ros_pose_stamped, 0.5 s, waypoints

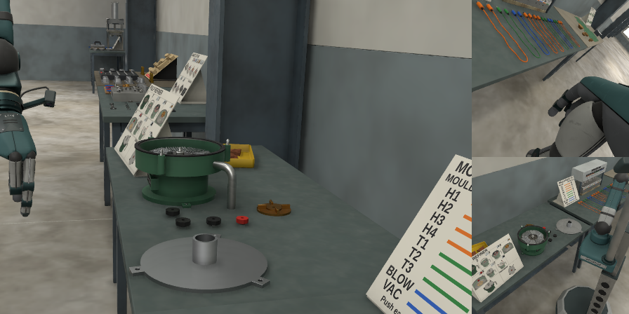R 95 -523 212, 0 0 -100, 4 -100 0, 37, tips 15 11 124, 15 83 125, 6 44 74. Base. Camera 7 -1385 482, 46 86 -23, 89 -46 4
pose: {position: {x: 0.0950, y: -0.5235, z: 0.2118}, orientation: {x: 1.000, y: 0.019, z: 0.000, w: 0.001}}
gripper: {position: 0.0368}
thumb: {thumb_x: 0.0148, thumb_y: 0.0115, thumb_z: 0.1243}
index: {index_x: 0.0148, index_y: 0.0830, index_z: 0.1253}
middle: {middle_x: 0.0063, middle_y: 0.0435, middle_z: 0.0740}
base: {forward: 0.0000, left: 0.0000, turn_left: 0.000}

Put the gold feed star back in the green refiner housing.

pose: {position: {x: 0.1761, y: -0.4808, z: 0.1894}, orientation: {x: 0.995, y: 0.101, z: 0.000, w: 0.001}}
gripper: {position: 0.0419}
thumb: {thumb_x: 0.0148, thumb_y: 0.0066, thumb_z: 0.1244}
index: {index_x: 0.0148, index_y: 0.0861, index_z: 0.1253}
middle: {middle_x: 0.0063, middle_y: 0.0438, middle_z: 0.0733}
